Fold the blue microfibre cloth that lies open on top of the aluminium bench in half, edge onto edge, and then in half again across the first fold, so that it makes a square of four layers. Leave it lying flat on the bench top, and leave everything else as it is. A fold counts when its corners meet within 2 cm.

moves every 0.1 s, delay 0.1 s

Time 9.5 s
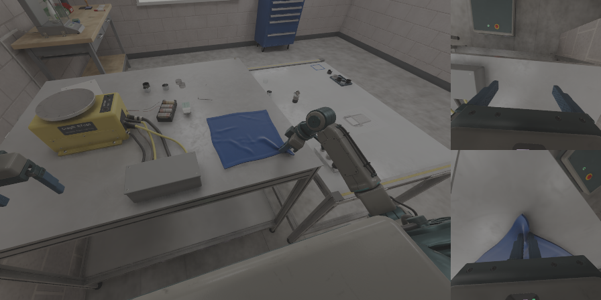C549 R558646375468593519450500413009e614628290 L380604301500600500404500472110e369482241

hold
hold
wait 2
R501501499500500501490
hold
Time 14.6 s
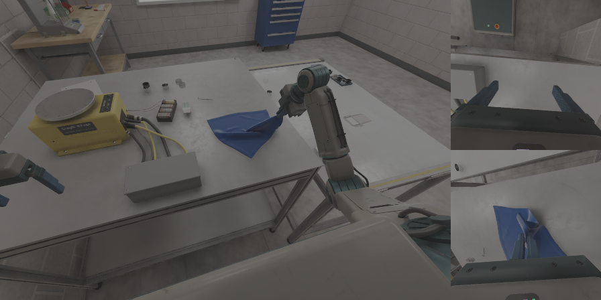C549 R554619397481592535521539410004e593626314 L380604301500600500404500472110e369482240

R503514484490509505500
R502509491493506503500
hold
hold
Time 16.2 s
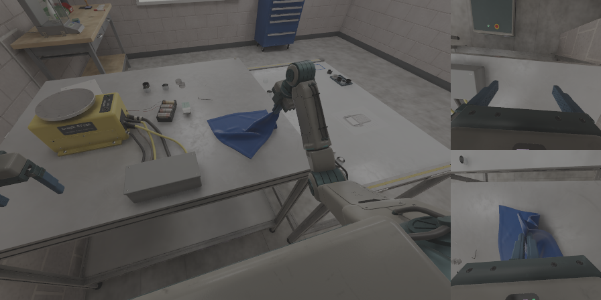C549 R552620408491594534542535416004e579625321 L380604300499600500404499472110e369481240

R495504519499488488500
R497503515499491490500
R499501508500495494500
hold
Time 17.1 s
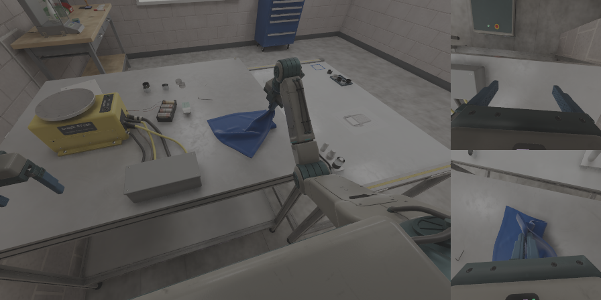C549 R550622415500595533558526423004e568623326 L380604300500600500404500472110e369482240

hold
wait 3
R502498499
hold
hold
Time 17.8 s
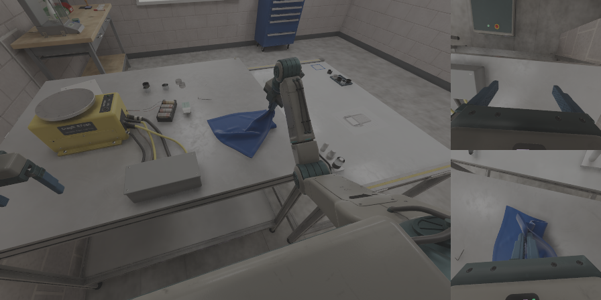C549 R550622416500595533558526423004e568623326 L380604300500600500404500472110e369482240

R501499499
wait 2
R503494494500504504500
R505489489501508508500
R508484484501512513500
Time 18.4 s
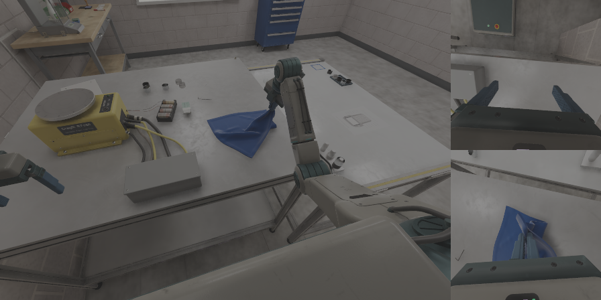C549 R550622416500595533558526423004e569623326 L380604300500600500404500472110e369482240

R509483480500514515500
R509485477499515516500
R508489474497516516500
R508494472494516515500
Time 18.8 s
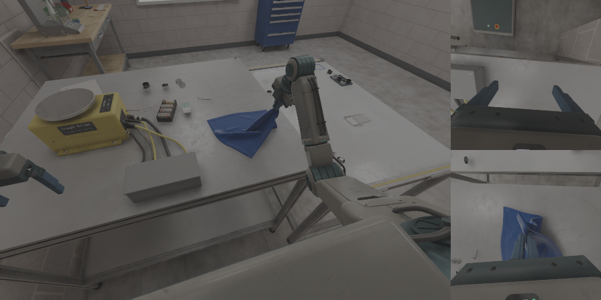C549 R553617410491594534542534416004e579622324 L380604300500600500404500472110e369482240

R508499471491516513500
R507503469489516513500
R506507469489516513500
R506510469489517512500
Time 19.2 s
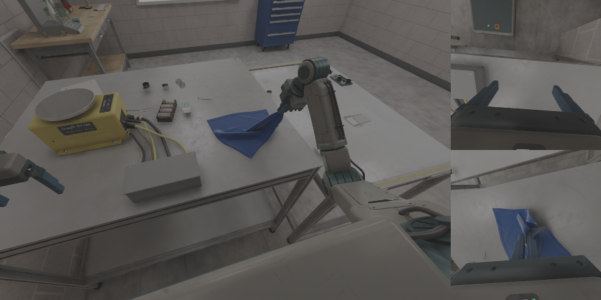C549 R555616400481594529517532407004e591622319 L380604300500600500404500472110e369482240

R506513470489517511500
R507518470488517510500
R506523471487517509500
R506526472487518508500
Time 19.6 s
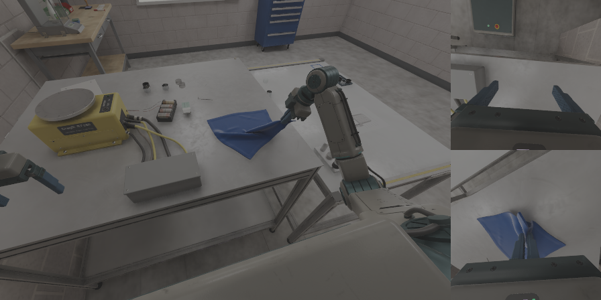C549 R557621390473594522494521402004e602622311 L380604300500600500404500472110e369482240

R505527474487518507500
R505523478489515505500
R503518483492511504500
R502511489495507502500
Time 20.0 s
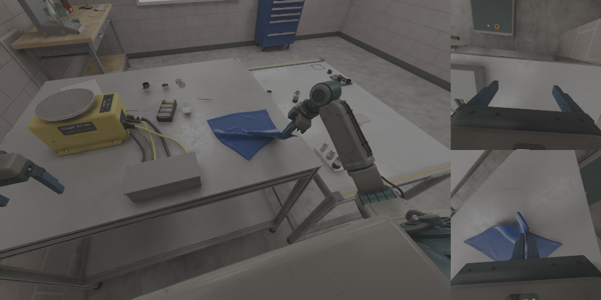C549 R559630381469594514473505404004e610623303 L380604301500600500404500472110e369482240

hold
hold
hold
hold
hold
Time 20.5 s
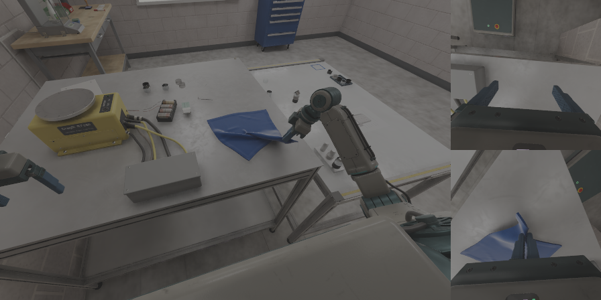C549 R560633379468594511467500406004e612624300 L380604301500600500404499472110e369481240

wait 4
R500499499500501501500e498499499 L500496499e500497502
Re498497498 L500493499e500494502
Re497494496 L500489499e500490502
R500500499500500500500e496493495 L500486498e500487503
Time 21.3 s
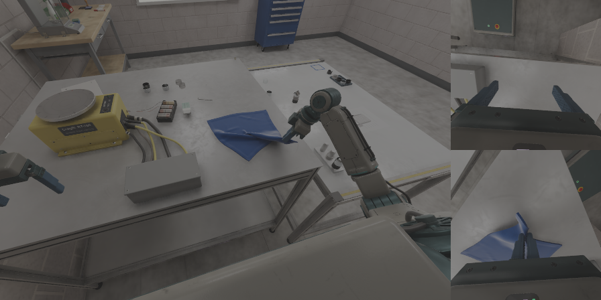C549 R559634379467594512466500406004e612624300 L380603301500600500404500472110e369482240

Re495491494 L500483498e500483503
Re494489493 L500480498e501480503
Re495487492 L500478499e501478503
Re494485492 L500475499e501476503
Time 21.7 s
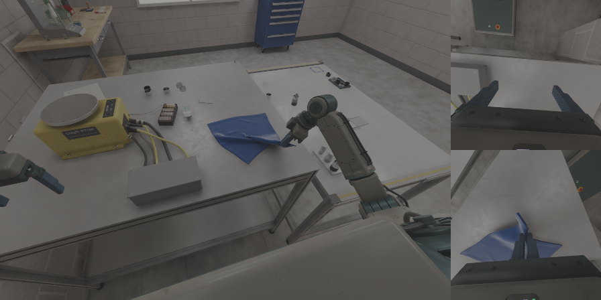C549 R559641379467594511466500406004e611627298 L380604300500600500404499472110e369483240

Re494484491 L500474499e501474503
Re493484491 L500472499e501473502
Re493484491 L500472499e501474502
Re493484492 L500472498e501474501
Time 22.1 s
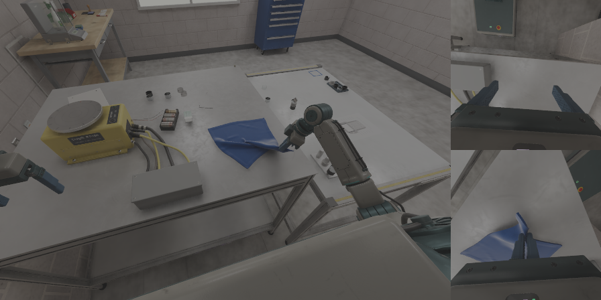C549 R559649379467594511467500406004e609630294 L380603301500600500404500472110e369483240

Re493483492 L500473498e501474502
R500498499e492483492 L500474498e500474503
Re492483493 L500476499e500476504
Re493485494 L500479499e501478504
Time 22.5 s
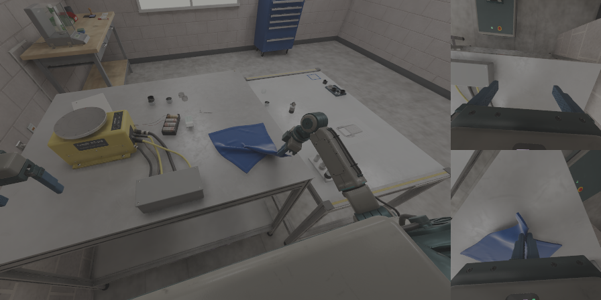C549 R559658379467594511466500406004e607633291 L380603300499600500404499472110e369483240

R500498499e494487495 L500481499e501481503
Re495490497 L500484499e501484503
Re496492498 L501487499e501488502
L501491498e501491502
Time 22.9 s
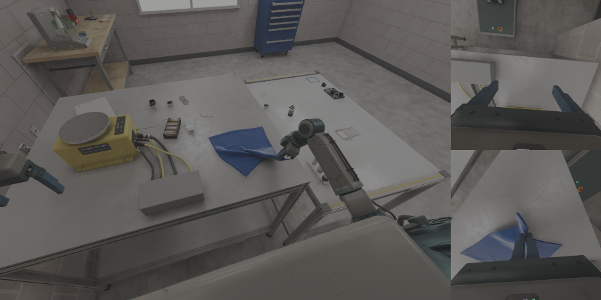C549 R559664379467594511467500406004e605635289 L380604301500600500404499472110e369482240

L501494498
hold
L500498499
hold
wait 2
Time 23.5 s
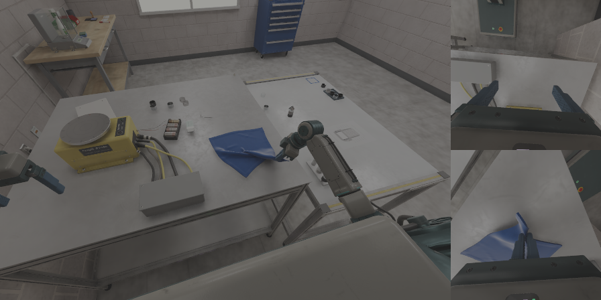C549 R559666379468594511466500406004e605635289 L380604301500600500404500472110e369482240

R501497502499499495500
R503496506498498489500
R503496510497497483500
R504495514497497480500
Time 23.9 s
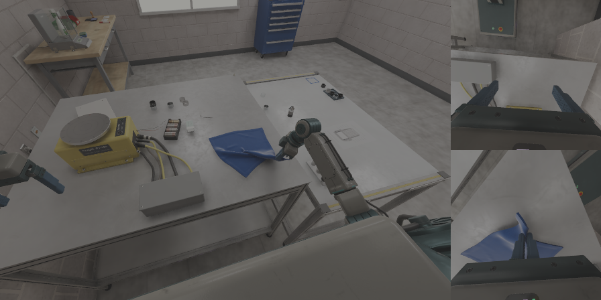C549 R560666380474596510468501405004e602636291 L380604301499600500404499472110e369482241

R503494516497496478500
R504492517497495478500
R503491520498493478500
R503490522499491479500
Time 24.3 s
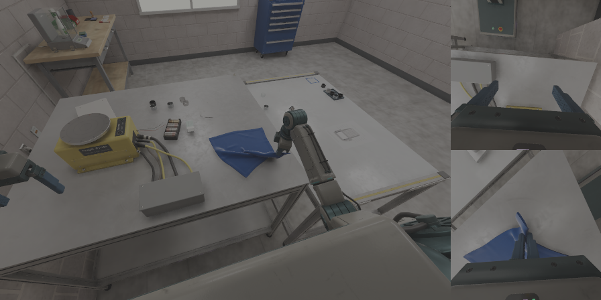C549 R561664386498600505474505404004e588638299 L380604301500600500404499472110e369481240

R502490520499491482500
R501491517500493485500
R501494510
R501496504500498495500
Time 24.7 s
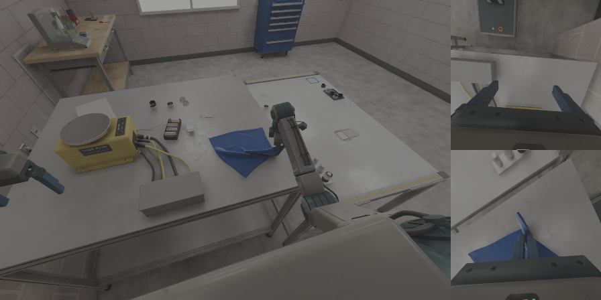C549 R562662393518598505484508402004e574638306 L380604300500600500404499472110e369482240

hold
hold
R501499499
R501499500501499500500
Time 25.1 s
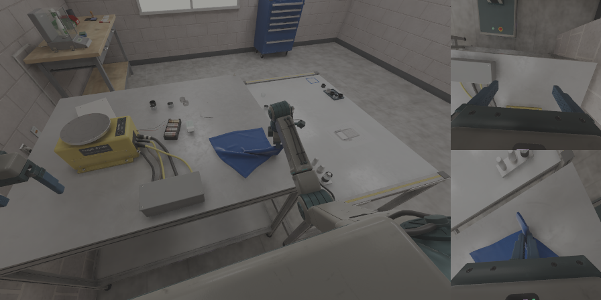C549 R562661393520598505485508401004e572637308 L380604300500600500404500472110e369482240

hold
R500499499
hold
R500497501499498500500
R499494506498493500500
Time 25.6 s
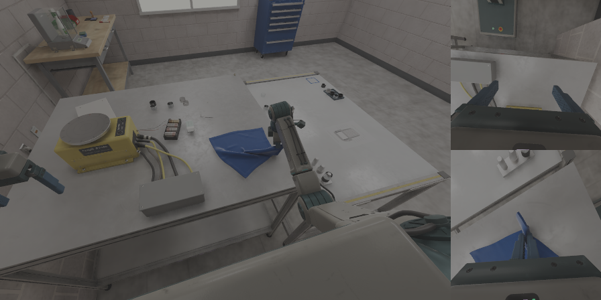C549 R562661393520598506486509401004e572638307 L380604300500600500404500472110e369482240

R498491512496488501500
R497489517495484501500
R496487520495482501500
R495488520495480500500
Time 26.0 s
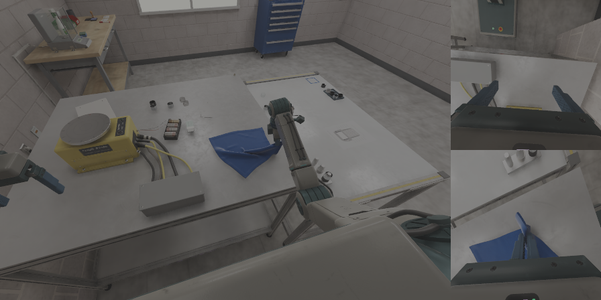C549 R561659397519598504497505400004e570635312 L380604301500600500404500472110e369482240

R495489520495480500500
R494491521495480501500
R493494521495480501500
R492497521495479501500
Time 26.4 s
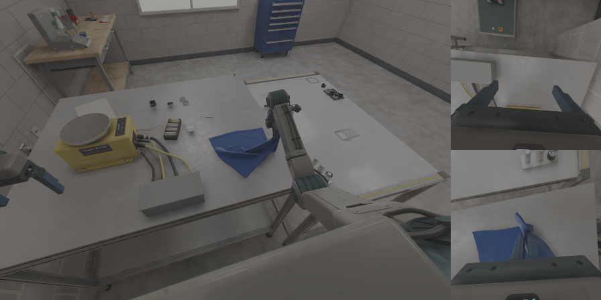C549 R559656404518598502520498402004e566630319 L380604300500600500404500472110e369482240

R492499521495479501500
R492500522496480502500
R493501520496482502500
R494501515497486501500
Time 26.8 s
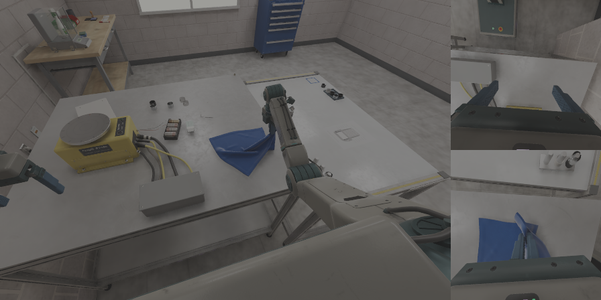C549 R556655412516599500544493410004e562624325 L380604300500600500404500472110e369482240

R496500509498490501500
R498499504
hold
hold
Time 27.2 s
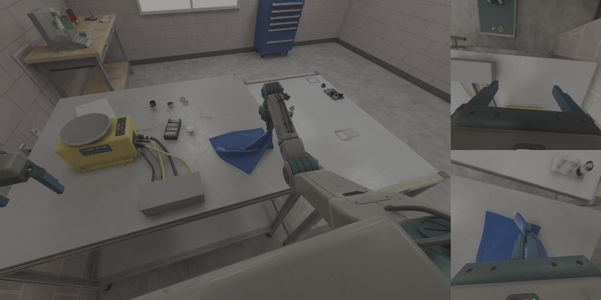C549 R555656416515599499555491417004e560620329 L380604300500600500404500472110e369482240

hold
hold
R497502504502496499500
R494504509505492499500
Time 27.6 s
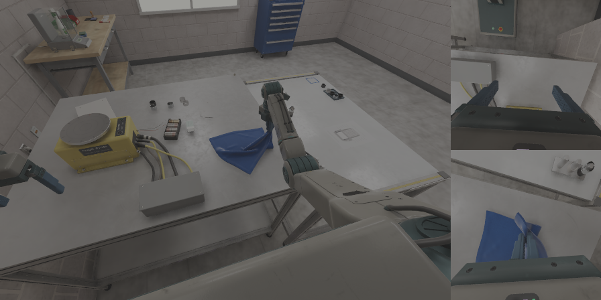C549 R554656417515599499556491418004e560620329 L380604300500600500404500472110e369482240

R490507514508489499500
R489508516509487499500
R490507514508488499500
R492506511507490500500
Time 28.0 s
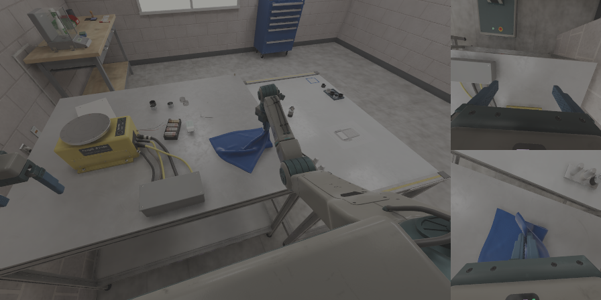C549 R551659422515598509566496425004e557621329 L380604300500600500404500472110e369482240

hold
R499501503
R500499500501499500500
hold
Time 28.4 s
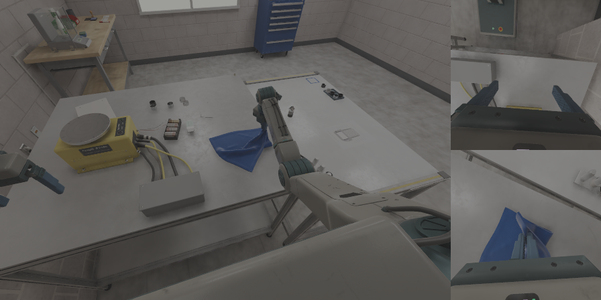C549 R549660424515598515571500429004e556622328 L380604300500600500404500472110e369482240

hold
hold
R498509502502496499500
R496519506504492497500
R494528508506489495500
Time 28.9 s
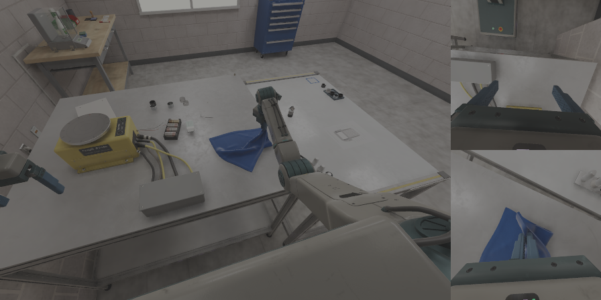C549 R549660424515598515571500430004e556622327 L380604300500600500404500472110e369482240

R493529509507488495500
R493528509507488495500
R493524507506490496500
R496516504504493497500
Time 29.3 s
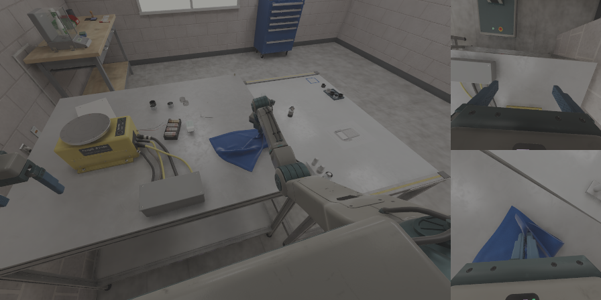C549 R547671428518595524580500440004e553625325 L380604300500600500404500472110e369482240

hold
hold
hold
hold
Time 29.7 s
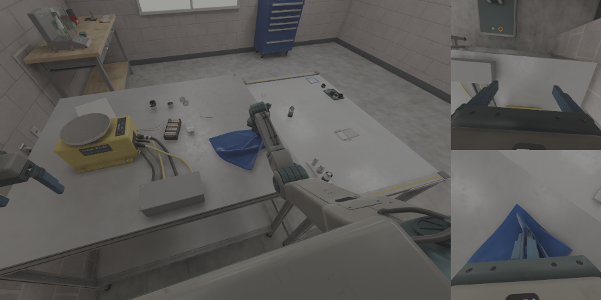C549 R545675429519594529584500445004e552626324 L380604300500600500404500472110e369482240

R503500501
R504501502500500500513
R505500502
R503500501
R502499500
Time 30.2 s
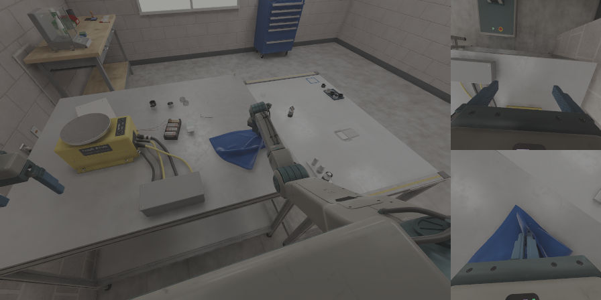C549 R546676430519594528584500445004e552625324 L380604300500600500404500472110e369482240

hold
hold
hold
hold
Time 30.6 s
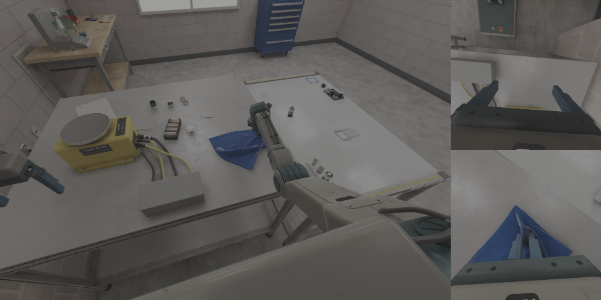C549 R546676430519594528584500445018e552625325 L380604300500600500404500472110e369482240

R501499499500500500518
hold
hold
hold
